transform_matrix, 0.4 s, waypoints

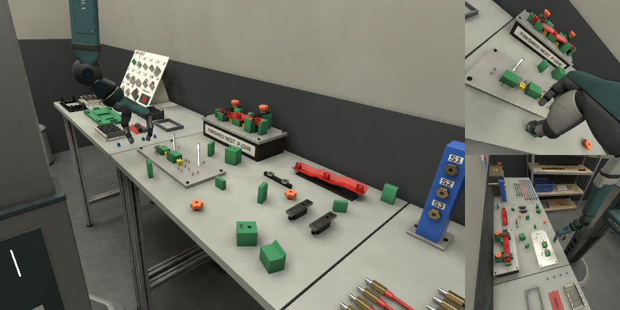R -47 -383 99, -1 0 -100, -29 -96 0, 21, tips 15 22 125, 15 71 126, 6 43 74. Base. Camera -889 -35 445, 69 -60 -42, -65 -76 3
matrix: 0.957 -0.289 -0.013 -0.047 -0.289 -0.957 -0.001 -0.383 -0.012 0.005 -1.000 0.099; gripper: 0.021; thumb: 0.015 0.022 0.125; index: 0.015 0.071 0.126; middle: 0.006 0.043 0.074
base: 0.000 0.000 0.000

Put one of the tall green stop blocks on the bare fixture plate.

matrix: 0.957 -0.288 -0.017 -0.045 -0.289 -0.957 -0.001 -0.383 -0.016 0.006 -1.000 0.099; gripper: 0.020; thumb: 0.015 0.022 0.124; index: 0.015 0.071 0.125
base: -0.023 0.000 -0.004
